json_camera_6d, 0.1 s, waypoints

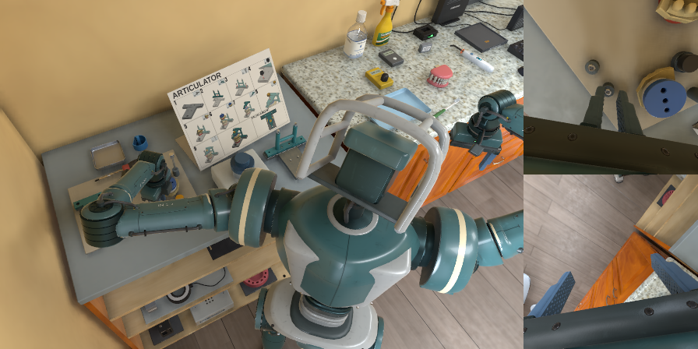R 550 -38 1072, -1 60 80, -97 -20 15, 110. L -330 86 1254, -9 58 81, 29 -76 58, 19. Base. Camera 1119, 1 -60 -80
{"right": {"position": [0.550, -0.038, 1.072], "rotation": [-0.251, 0.774, -0.582, -0.968, -0.204, 0.146], "gripper": 0.110}, "left": {"position": [-0.330, 0.086, 1.254], "rotation": [-0.952, -0.289, 0.100, 0.292, -0.762, 0.578], "gripper": 0.019}, "base": [0.000, 0.000, 0.000]}

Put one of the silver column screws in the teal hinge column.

{"right": {"position": [0.551, -0.038, 1.071], "rotation": [-0.251, 0.774, -0.581, -0.968, -0.204, 0.146], "gripper": 0.110}, "left": {"position": [-0.329, 0.090, 1.259], "rotation": [-0.951, -0.292, 0.099, 0.294, -0.761, 0.578], "gripper": 0.019}, "base": [0.000, 0.000, 0.000]}
